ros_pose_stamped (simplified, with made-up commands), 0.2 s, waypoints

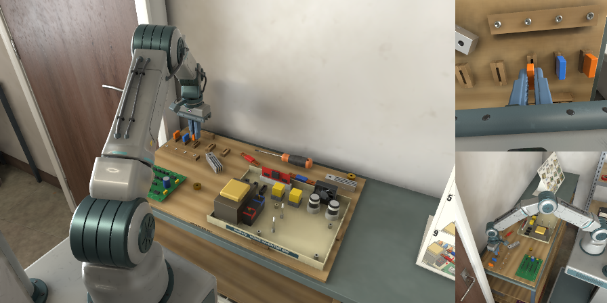R 618 287 59, -1 0 -100, -7 100 0, 8. Base. Camera -158 -390 702, 67 47 -57, 56 -83 -2
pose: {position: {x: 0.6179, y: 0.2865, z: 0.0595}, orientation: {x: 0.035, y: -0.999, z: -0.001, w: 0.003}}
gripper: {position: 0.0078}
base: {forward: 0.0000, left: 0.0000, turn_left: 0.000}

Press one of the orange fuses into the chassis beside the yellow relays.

pose: {position: {x: 0.6105, y: 0.2588, z: 0.0682}, orientation: {x: 0.034, y: -0.999, z: -0.001, w: 0.003}}
gripper: {position: 0.0000}
